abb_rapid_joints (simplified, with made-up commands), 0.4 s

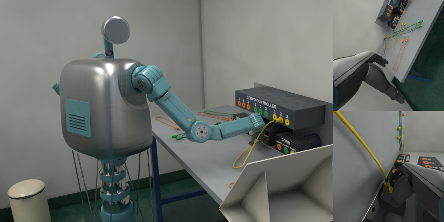R joints 26 28 23 66 62 -61 -118, 570 -508 29, 62 -33 -71, 47 88 0, 4, tips 20 33 106, 18 59 107, 7 45 63. L joints 21 66 10 119 81 -83 -24, 437 382 262, 18 17 -97, -68 73 0, 96, tips 15 12 123, 21 -106 124, 4 -106 125. Torso joints 319. Base. Camera -919 -1196 653, 72 64 -26, 65 -76 -7
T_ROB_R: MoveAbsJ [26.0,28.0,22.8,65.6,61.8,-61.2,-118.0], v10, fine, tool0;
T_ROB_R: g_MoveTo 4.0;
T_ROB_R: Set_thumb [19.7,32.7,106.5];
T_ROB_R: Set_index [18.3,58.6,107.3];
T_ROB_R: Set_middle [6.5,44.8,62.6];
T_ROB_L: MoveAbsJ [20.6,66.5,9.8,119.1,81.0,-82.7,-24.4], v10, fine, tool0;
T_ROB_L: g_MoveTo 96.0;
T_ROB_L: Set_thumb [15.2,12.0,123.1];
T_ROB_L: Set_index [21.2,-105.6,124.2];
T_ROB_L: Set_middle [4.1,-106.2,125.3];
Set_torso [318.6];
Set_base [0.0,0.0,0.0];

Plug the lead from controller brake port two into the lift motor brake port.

T_ROB_R: MoveAbsJ [29.3,29.5,22.0,60.2,64.0,-62.2,-122.6], v60, fine, tool0;
T_ROB_R: g_MoveTo 0.0;
T_ROB_R: Set_thumb [19.2,49.3,97.5];
T_ROB_R: Set_index [22.3,42.8,97.6];
T_ROB_R: Set_middle [6.5,44.9,62.6];
T_ROB_L: MoveAbsJ [21.1,66.5,9.3,119.0,81.0,-82.7,-24.3], v10, fine, tool0;
Set_base [0.2,0.0,0.0];
